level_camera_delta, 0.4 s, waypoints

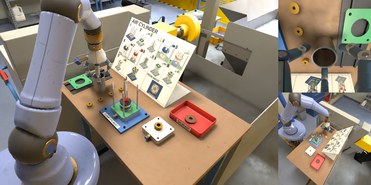R -177 567 804, 0 100 1, -18 0 98, 73, tips 0 -45 147, 39 22 147, -38 22 147. Base. Camera 646, 2 64 77, 100 -3 0

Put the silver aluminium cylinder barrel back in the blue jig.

R500500500500500500481t500509500i492495500m509495500
